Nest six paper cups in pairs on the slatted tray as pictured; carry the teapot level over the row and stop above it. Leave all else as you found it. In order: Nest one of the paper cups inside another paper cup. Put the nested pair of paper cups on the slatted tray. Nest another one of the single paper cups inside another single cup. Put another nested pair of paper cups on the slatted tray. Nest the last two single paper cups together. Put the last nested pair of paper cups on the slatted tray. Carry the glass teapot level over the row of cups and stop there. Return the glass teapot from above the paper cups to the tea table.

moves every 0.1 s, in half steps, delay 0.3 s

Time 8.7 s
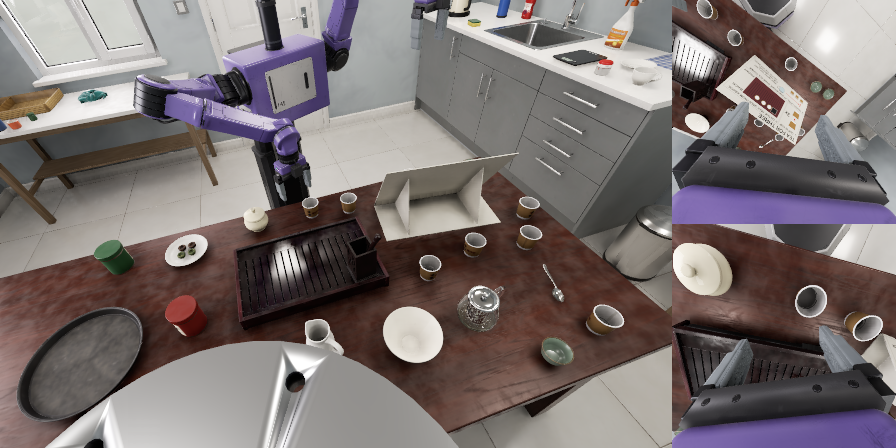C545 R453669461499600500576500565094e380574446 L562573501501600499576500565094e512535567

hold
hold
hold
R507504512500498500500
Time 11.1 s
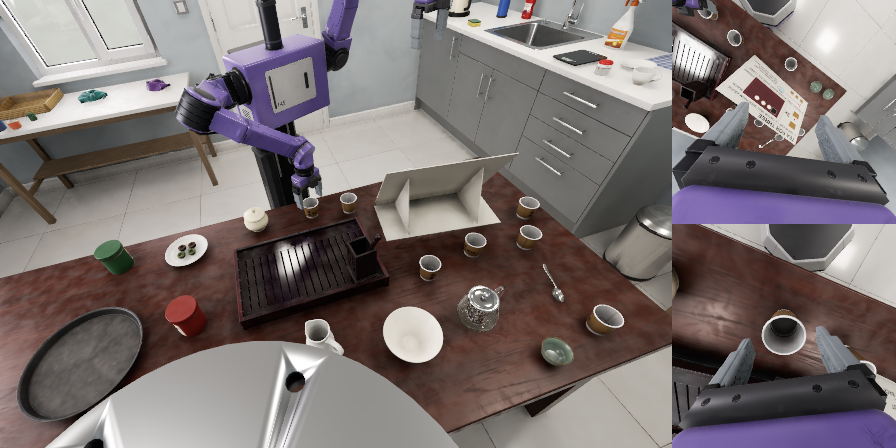C545 R461693474499600500567501574086e406583442 L561573501501600499576500565094e512535567

R500500500500502500472
hold
hold
hold
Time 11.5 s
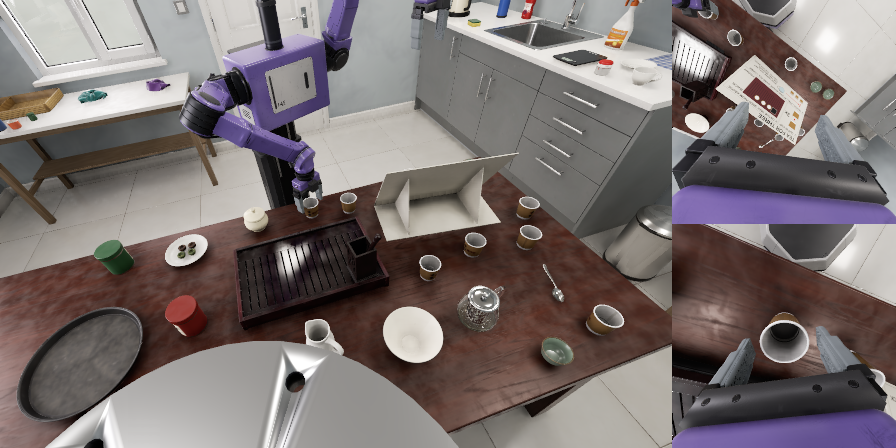C545 R461696474499600500567501574086e408585442 L561573501501600499576500565094e512535567

R500498500
R500486500
R500466500e481484501
R501432502e468464504
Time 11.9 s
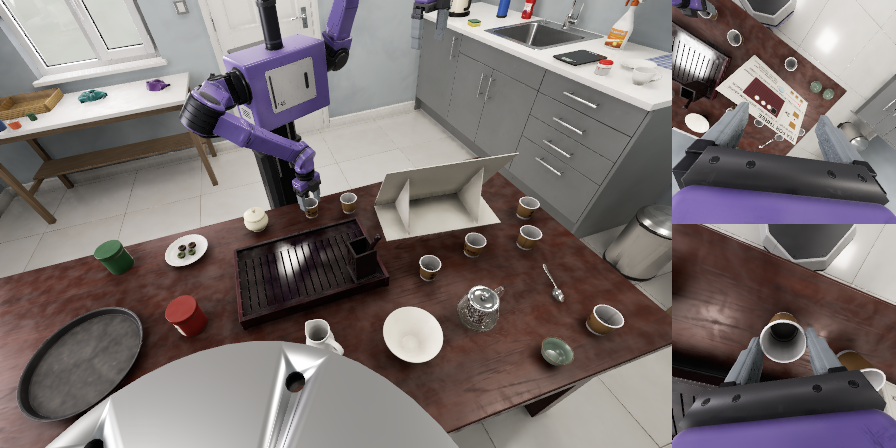C545 R461696474499600500568501573060e408585442 L562573501501600499576500565094e512535567

R503402503e456446509
R510384501e459434516
R523384500e472436520
R550396505e505448520
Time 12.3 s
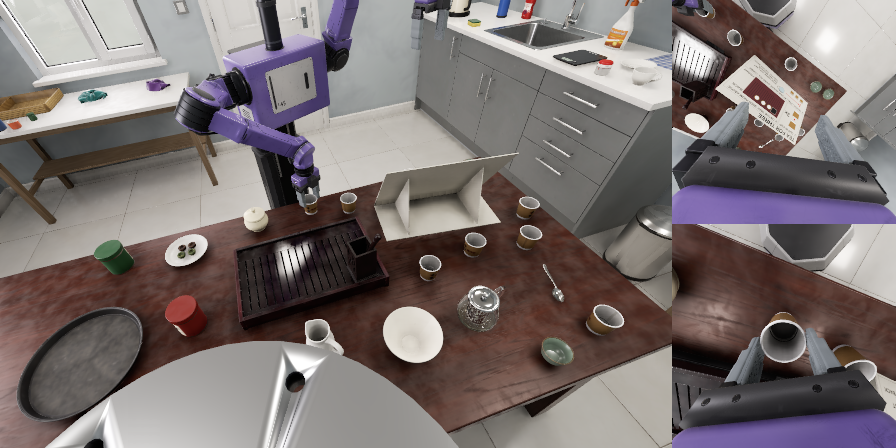C545 R461689474499600500568501573060e405583442 L562573501501600499576500565094e512536567

R578412510
R604442513
R619468512
R625494514e604512521
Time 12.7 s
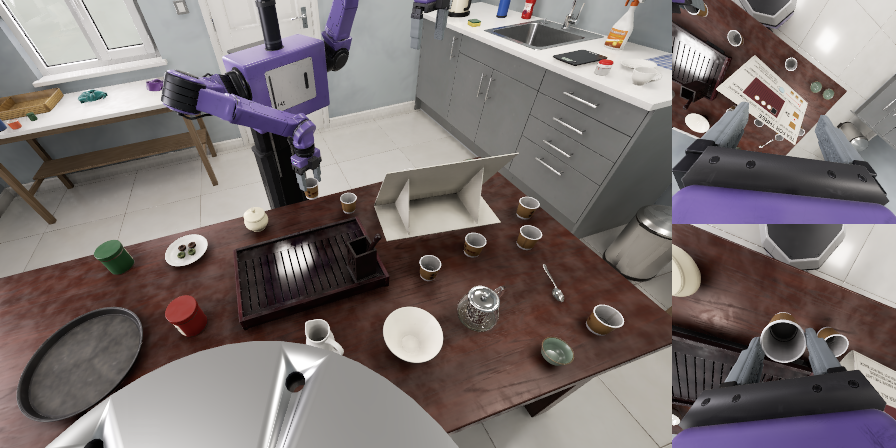C545 R466670474499600500568500573059e400573445 L561573501501600499576500565094e512535567

R620510515
R599538516
R576560511
R544566505
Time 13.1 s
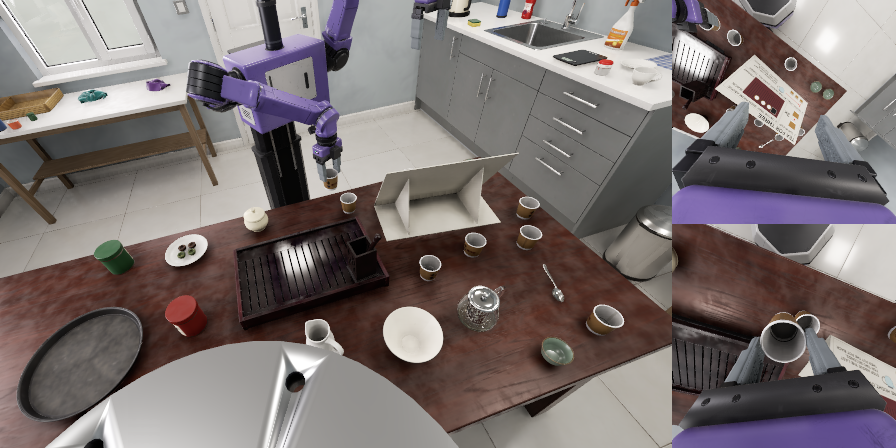C545 R485665476498600500568501573059e415569449 L562573501501600499576500565094e512535567

R522556502
R506534500e509524496
hold
hold
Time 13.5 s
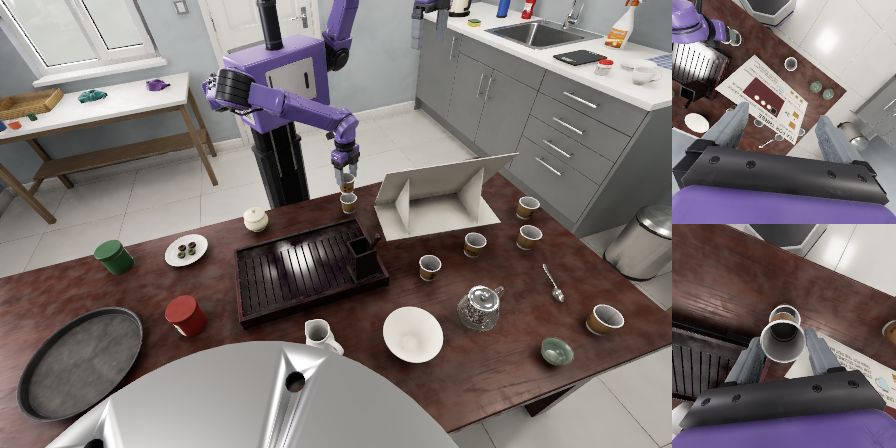C545 R497674478498600500568501573059e429576452 L562573501501600499576500565094e512535567

hold
hold
R498518499
R496536499
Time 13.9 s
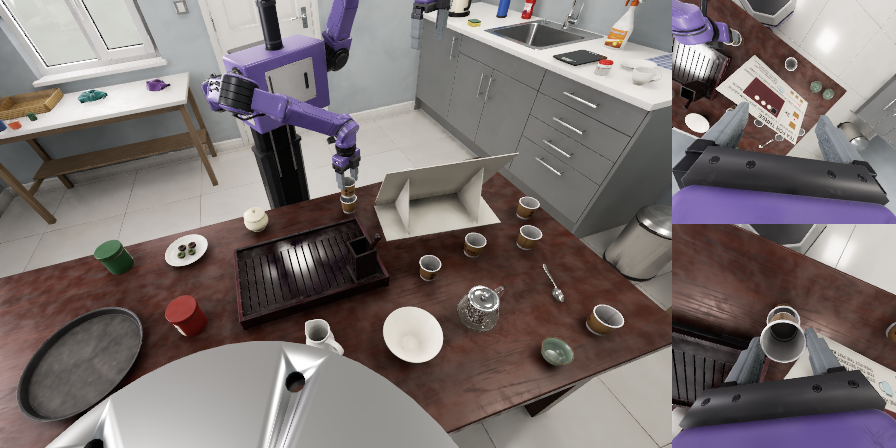C545 R498677478499600500568501573059e431579452 L561573501501600499576500565094e512535567

R494560498
R494572498
R496568499e515544498
R498556499501498498513e509538496
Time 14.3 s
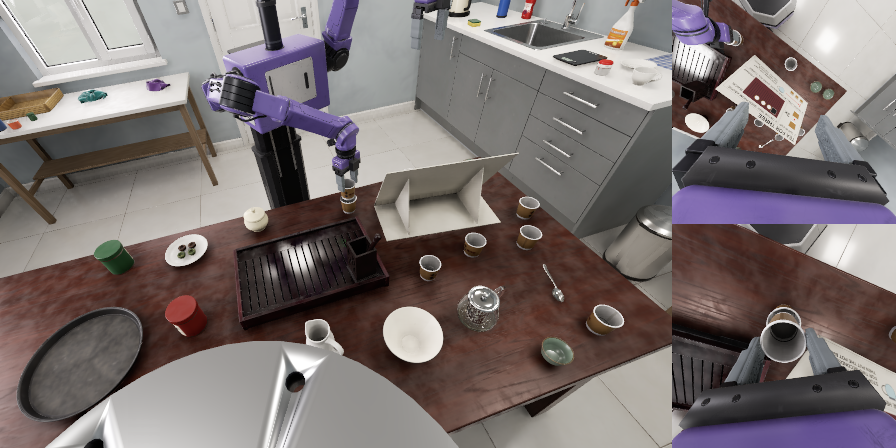C545 R497680478499600500568501573059e431580452 L562573501501600499576500565094e512535567

R500532500
R500516500
R500504500500500500500
R500502500
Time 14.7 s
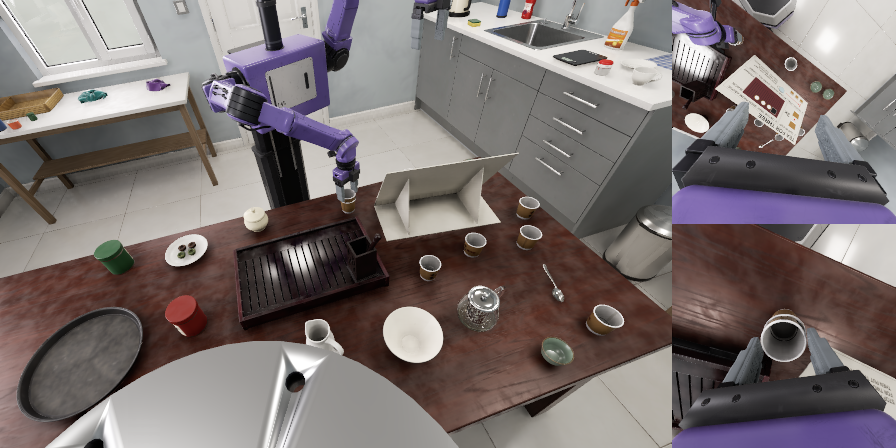C545 R497691478499600500568500574073e434587452 L562573501501600499576500565094e512535567

R501506498
R501514498
R501520498
R500522500
